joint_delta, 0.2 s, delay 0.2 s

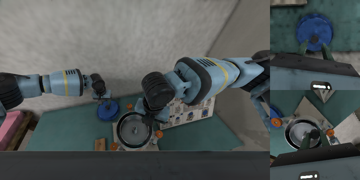R joints 112 24 -93 129 93 -87 -55, 305 -59 255, 0 -1 -100, -36 -93 1, 32. L joints 104 35 -112 90 88 -66 54, 506 208 98, 0 0 -100, 2 100 0, 47. Torso joints 477. Base. Camera 144 0 637, 67 0 -74, 0 -100 0

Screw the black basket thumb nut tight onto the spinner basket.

R490392497431494509354490 L493497499496495506501500
